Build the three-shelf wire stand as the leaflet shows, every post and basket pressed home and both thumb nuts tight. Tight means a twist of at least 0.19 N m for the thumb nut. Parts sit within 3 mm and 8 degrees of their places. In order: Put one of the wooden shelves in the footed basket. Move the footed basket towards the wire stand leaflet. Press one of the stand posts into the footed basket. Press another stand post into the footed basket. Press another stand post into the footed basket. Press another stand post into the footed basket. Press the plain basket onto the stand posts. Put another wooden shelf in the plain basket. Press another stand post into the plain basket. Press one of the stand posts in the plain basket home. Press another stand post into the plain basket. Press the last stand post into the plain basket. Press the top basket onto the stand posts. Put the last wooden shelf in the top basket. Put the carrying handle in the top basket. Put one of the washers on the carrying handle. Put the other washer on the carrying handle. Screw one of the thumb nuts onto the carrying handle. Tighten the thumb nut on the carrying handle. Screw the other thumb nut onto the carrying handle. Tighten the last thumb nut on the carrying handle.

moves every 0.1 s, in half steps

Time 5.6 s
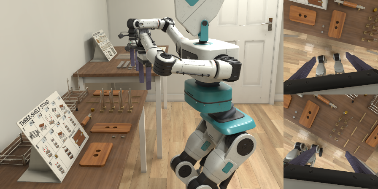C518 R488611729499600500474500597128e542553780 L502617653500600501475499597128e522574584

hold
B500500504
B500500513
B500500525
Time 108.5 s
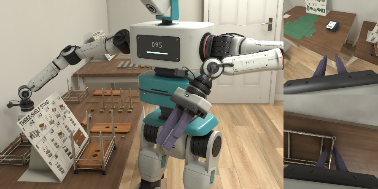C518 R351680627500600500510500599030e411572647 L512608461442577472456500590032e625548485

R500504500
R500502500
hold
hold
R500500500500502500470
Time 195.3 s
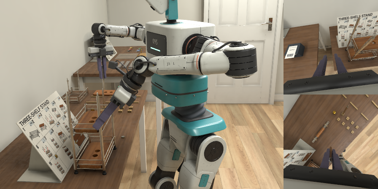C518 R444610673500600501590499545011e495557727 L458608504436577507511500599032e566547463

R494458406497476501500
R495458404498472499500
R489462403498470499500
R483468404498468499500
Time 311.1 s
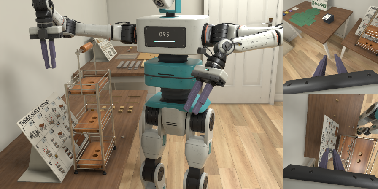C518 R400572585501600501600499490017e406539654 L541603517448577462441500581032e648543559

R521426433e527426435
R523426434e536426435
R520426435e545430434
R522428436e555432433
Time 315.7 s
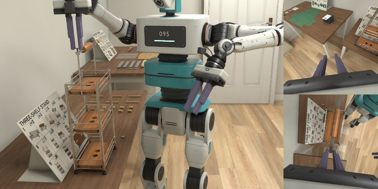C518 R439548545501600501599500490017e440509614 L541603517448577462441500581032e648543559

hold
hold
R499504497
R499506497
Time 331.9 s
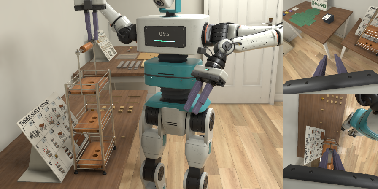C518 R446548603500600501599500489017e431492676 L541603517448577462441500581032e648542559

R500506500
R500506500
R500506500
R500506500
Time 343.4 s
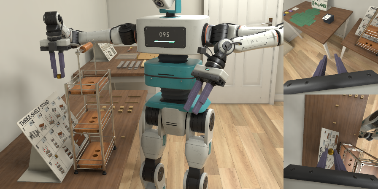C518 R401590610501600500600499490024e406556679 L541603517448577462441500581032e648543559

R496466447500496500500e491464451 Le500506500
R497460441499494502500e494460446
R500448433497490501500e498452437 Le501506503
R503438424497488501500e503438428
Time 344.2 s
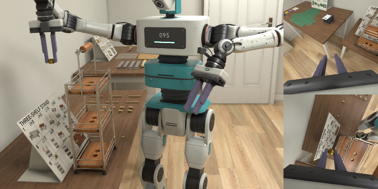C518 R403565581501600501599499511024e408532650 L541603517448577462441500581032e648544559

R519426434499474502500e540428433
R521424433497474501500e551428431
R525426431497474501500e564430425
R529430428499472502500e579432420
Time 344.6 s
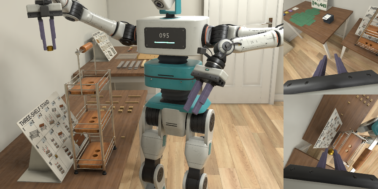C518 R408549566501600501595499531024e420517634 L541603517448577462441500581032e648544559

R536440435499468502500e580444427
R545456448499466502500e573460442
R547474459499466502500
R549484465499466502500e546486465
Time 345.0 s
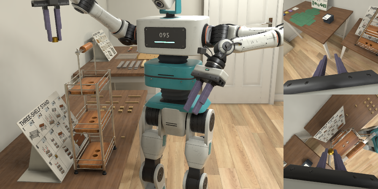C518 R418541555500600501584500554024e435508620 L541603517448577462441500581032e648544559

R554496468500464500500
R559502471498464499500
R559504474499466497500
R558502475501466498500
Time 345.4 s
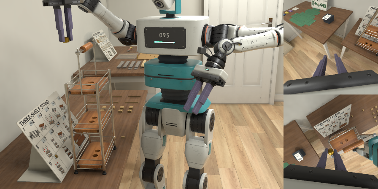C518 R430541549500600500567500574024e441507616 L541603517448577462441500581032e648544559

R558506475500466500500
R554510478500470500500
R535512487500480500500
R513514494
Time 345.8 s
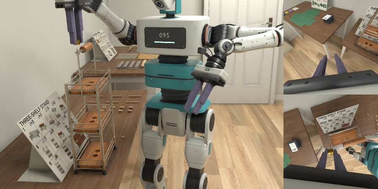C518 R440543545499600501552500586024e445507613 L541603517448577462441500581032e648544559

R500510500
R499504502499500497500
hold
hold
R500500500
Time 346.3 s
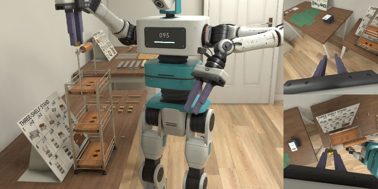C518 R440544545501600500552499586024e443507614 L541603517448577463441500581032e648544559

R498502499
R498504499
R500506500
R500506500
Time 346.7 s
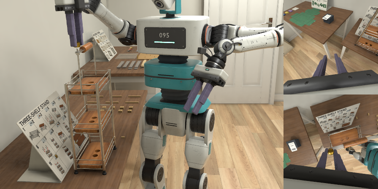C518 R440545545501600500552499586024e443508614 L541603517448577463441500581032e648544559

R500506500
R499506497
hold
hold
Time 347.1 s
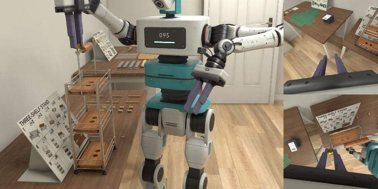C518 R439546545501600500552499586024e442508614 L541603517448577462441500581032e648544559

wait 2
R500500500
hold
R502500501
R501502503
R501502503
hold
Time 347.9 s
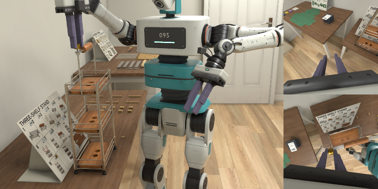C518 R440546545501600500552499586024e442508614 L541603517448577463441500581032e648544559

R500502500
R500506500
R500506500
R500506500
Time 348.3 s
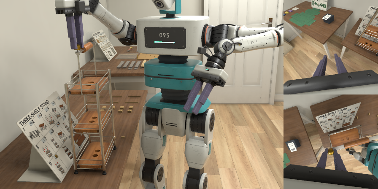C518 R440547545501600500552499586024e441508615 L541603517448577463441500581032e648544559

R500506500
R500506500
R500504500
R499504502
hold
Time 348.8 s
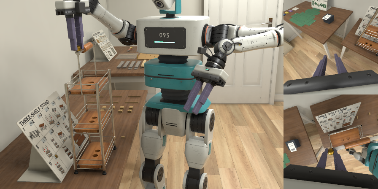C518 R440548545501600500552499586024e440509615 L541603517448577462441500581032e648544559

R500500500
hold
hold
hold
hold
hold
R499500502500500500507
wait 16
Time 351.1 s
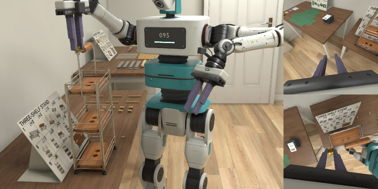C518 R439548545501600500552500586024e440509615 L541603517448577463441500581032e648544559

R500500500502504501500
R500500500502516501500
R500500500500526500500
R500500500500530500500
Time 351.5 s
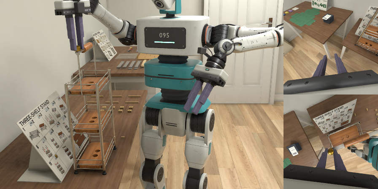C518 R440548545500600500563499578024e441509615 L541603517448577463441500581032e648544559

R499500502500532500500
R499500502500532500500
R500500500500530500500
R502500501500530500500
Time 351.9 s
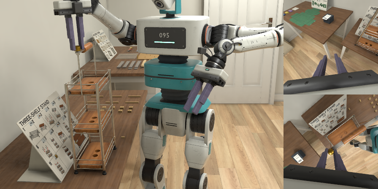C518 R440548545501600500579499561024e441508615 L541603517448577463441500581032e648544559

R501500503500530500500
R499500502500530500500
R499500502500530500500
R501500503500532500500
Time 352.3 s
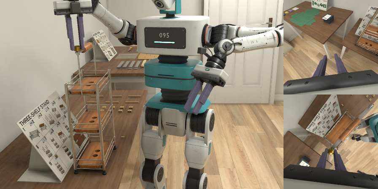C518 R440548545501600500591500541024e441508615 L541603517448577463441500581032e648544559

R501500503502532501500
R499500502502530501500
R500500500500530500500
R500500500500530500500
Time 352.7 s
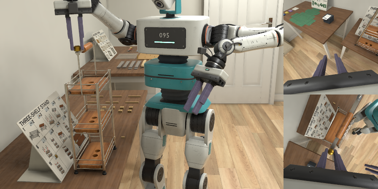C518 R439548545500600500598500519024e441507615 L541603517448577463441500581032e648544559

R499500502500530500500
R501500503500530500500
R501500503501526498500
R500500500501514498500
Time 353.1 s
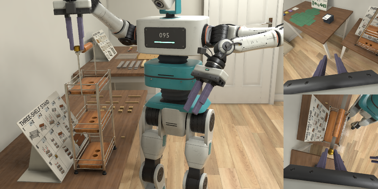C518 R439548545501600500600499499024e441507616 L541603517448577463441500581032e648544559

hold
hold
R502500501500512500500
R499500502500538500500
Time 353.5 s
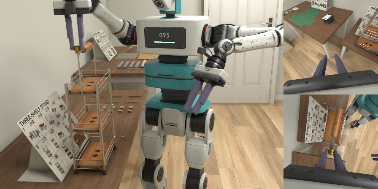C518 R439548545501600500600499491024e441507615 L541603517448577463441500581032e648544559

R499500502500560500500
R500500500500570500500
R500500500500570500500
R500500500500570500500
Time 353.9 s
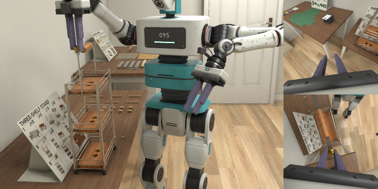C518 R439548545501600500582499443024e442506616 L541603517448577462441500581032e648544559

R500500500500570500500
R499500502501570498500
R500500500501570498500
R500500500500570500500
